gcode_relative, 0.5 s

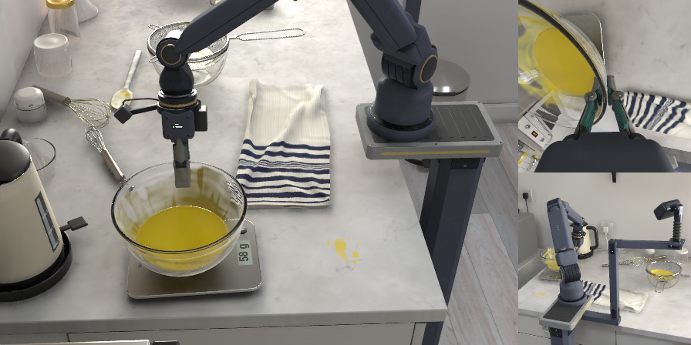R 527 177 108, 0 20 -98, 0 -98 -20, 7. Camera 441 1156 879, -4 -79 -62, -100 4 0

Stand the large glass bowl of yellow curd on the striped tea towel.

G91 G1 X-0.2 Y-0.8 Z14.7 A0.0 B0.0 C0.0 S0.3
